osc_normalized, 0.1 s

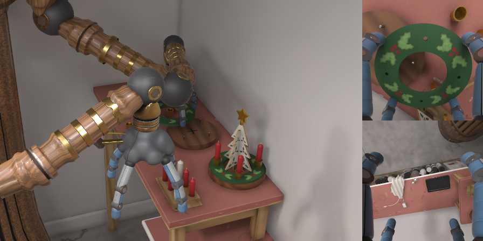R 677 -41 342, 0 0 -100, 0 100 0, 195, tips 0 -110 179, 109 0 179, 0 109 179, -109 0 179. L 241 682 88, 0 0 -100, -49 -87 0, 192, tips 0 108 178, 107 1 179, 0 -103 180, -104 1 179. Base. Camera 1312 -848 1147, -48 72 -51, 82 57 3

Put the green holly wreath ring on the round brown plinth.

[0.000, 0.000, 0.000, 0.000, 0.000, 0.000, -1.00, 0.000, 0.000, 0.000, 0.000, 0.000, 0.000, 0.000, 0.000, 0.000, 0.000, 0.000, 0.000, 0.136, 0.006, 0.011, 0.013, -0.006, -0.029, -0.81, 0.000, 0.000, 0.000, 0.000, 0.000, 0.000, 0.000, 0.000, 0.000, 0.000, 0.000, 0.000, 0.000, 0.000, 0.000]
